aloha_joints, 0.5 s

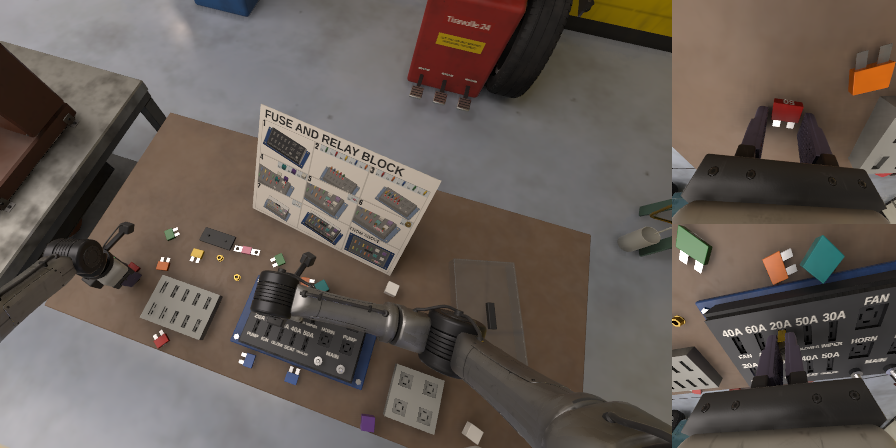R joints 21 2 -64 95 19 -103 97, 321 77 918, 0 0 -100, -50 -87 0, 8. L joints 53 51 -95 61 85 -50 -31, 493 483 852, 0 0 -100, -69 -72 0, 39. Torso joints 538. Base. Head -11 69. Camera 215 -11 1661, 36 -7 -93, -20 -98 0
[0.930, 0.892, -1.657, 1.061, 1.483, -0.864, -0.546, 0.41, 0.359, 0.029, -1.120, 1.665, 0.340, -1.792, 1.692, 0.08, 0.538, 0.000, 0.000, 0.000, -0.197, 1.199]

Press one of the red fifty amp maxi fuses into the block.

[0.930, 0.894, -1.657, 1.059, 1.485, -0.865, -0.550, 0.00, 0.349, 0.029, -1.126, 1.633, 0.331, -1.754, 1.685, 0.00, 0.537, 0.000, 0.000, 0.000, -0.198, 1.199]
